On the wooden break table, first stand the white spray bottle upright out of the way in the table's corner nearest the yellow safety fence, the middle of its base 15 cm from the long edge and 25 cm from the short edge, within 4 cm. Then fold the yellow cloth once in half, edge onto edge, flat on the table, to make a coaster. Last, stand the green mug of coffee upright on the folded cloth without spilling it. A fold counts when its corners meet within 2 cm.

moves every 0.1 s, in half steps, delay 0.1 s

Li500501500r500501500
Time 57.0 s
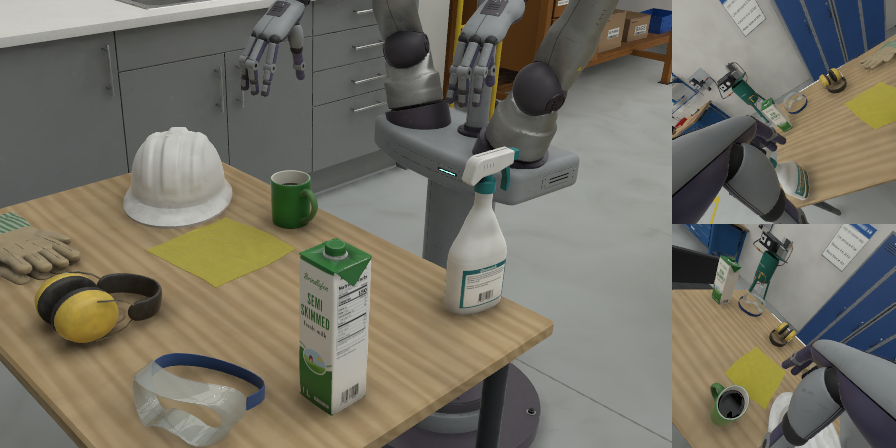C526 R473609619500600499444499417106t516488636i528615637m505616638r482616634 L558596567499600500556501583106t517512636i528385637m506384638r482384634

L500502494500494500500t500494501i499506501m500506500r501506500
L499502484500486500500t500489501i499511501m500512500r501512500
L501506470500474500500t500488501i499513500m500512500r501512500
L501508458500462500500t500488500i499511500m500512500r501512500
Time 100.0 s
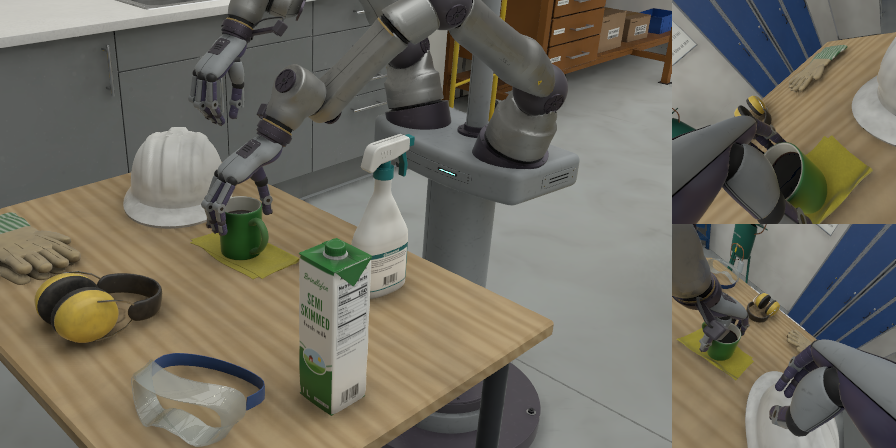C526 R445628624506600503431506428020t516533637i524570638m506570638r486571634 L458659572500600500580500560096t517505637i528393638m506393638r483394634

L502460500r500497500
L502440500
L506424500
L520418501
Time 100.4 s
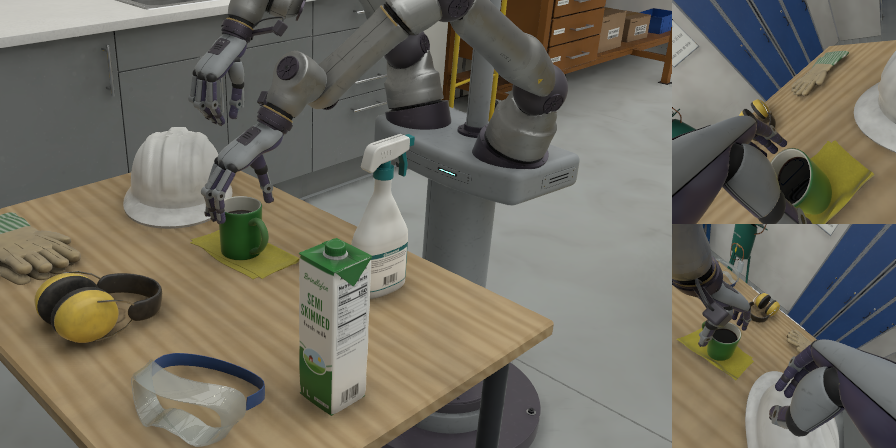C526 R445628624506600503431506428020t516533637i524570638m505570638r486571634 L458651572500600500580500560100t517507637i528390638m505390638r483390634

L536422501
L546426500
L548440500
L538456501
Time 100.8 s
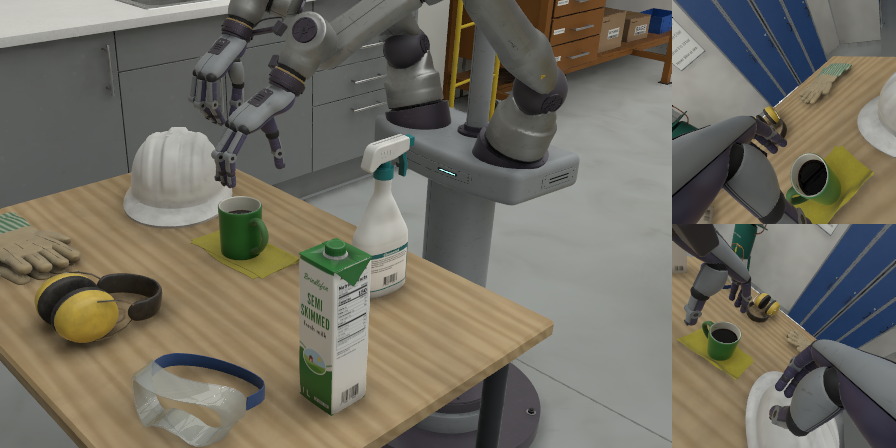C526 R445628624506600503431506428020t516533637i524570638m505570638r486571634 L466632572499600500580501560100t517507637i528390638m505390638r483390634

L524472499
hold
hold
hold
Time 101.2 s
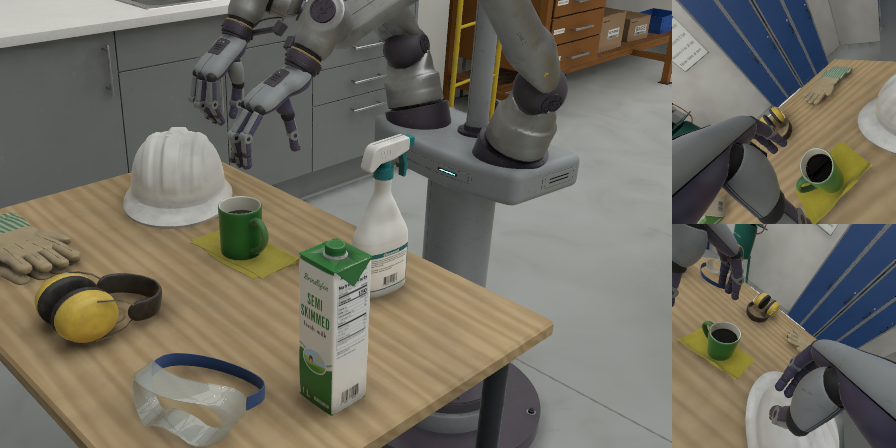C526 R445628624506600503431506428020t516533637i524570638m506570638r486571634 L470627572500600500580500560100t517507637i528390638m505390638r483390634

hold
hold
hold
hold
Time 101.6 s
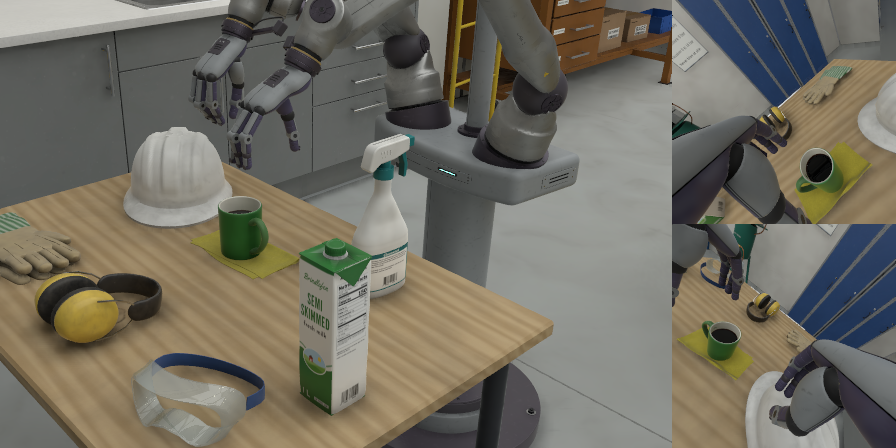C526 R445628624506600503431506428020t516533637i524570638m505570638r486571634 L470627572500600500580500560100t517507637i528390638m505390638r483390634

hold
hold
hold
hold
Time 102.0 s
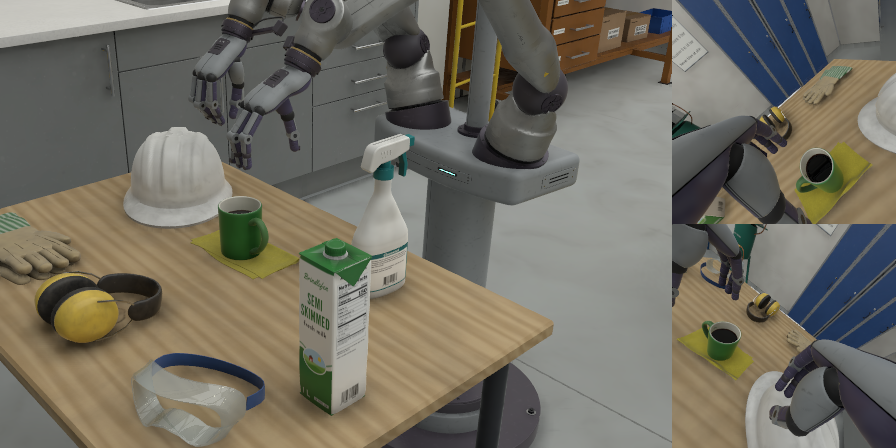C526 R445628624506600503431506428020t516533637i524570638m505570638r486571634 L470627572500600500580500560100t517507637i528390638m505390638r483390634

hold
hold
hold
hold
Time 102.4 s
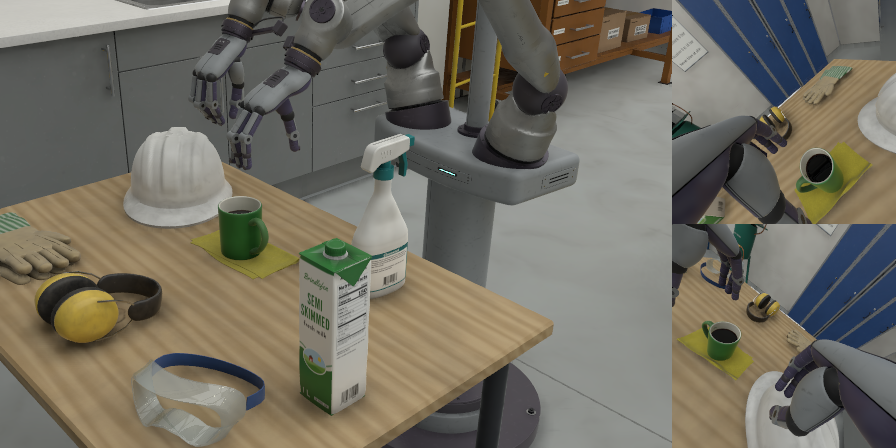C526 R445628624506600503431506428020t516533637i524570638m505570638r486571634 L470627572500600500580500560100t517507637i528390638m506390638r483390634

hold
hold
hold
hold
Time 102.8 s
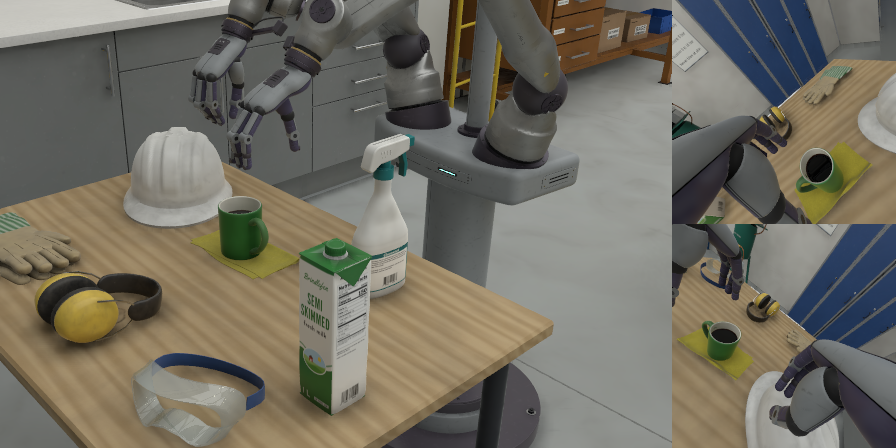C526 R445628624506600503431506428020t516533637i524570638m506570638r486571634 L470627572500600500580500560100t517507637i528390638m506390638r483390634

done
